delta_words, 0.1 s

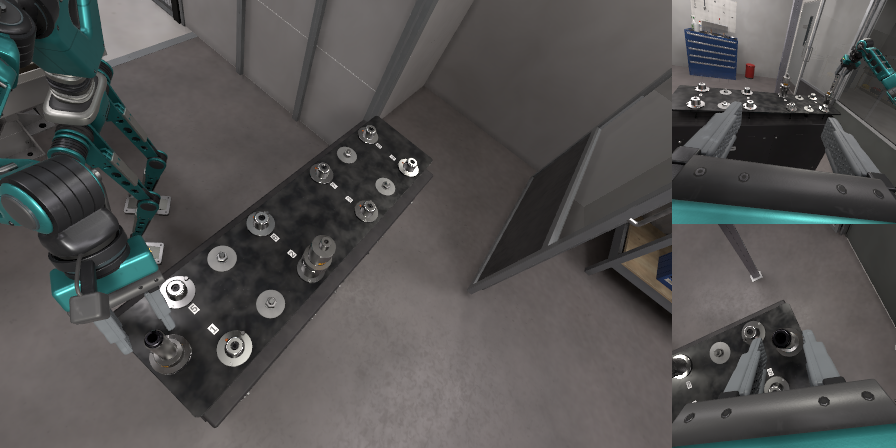R -125 501 92, 31 85 -42, -80 0 -60, 44. L -210 445 934, 53 7 -85, -85 -5 -53, 94. Camera 730, 23 84 49, 96 -27 0

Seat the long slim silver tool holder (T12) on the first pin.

R right 9 down 23 near 12 tipaway 0 L right 0
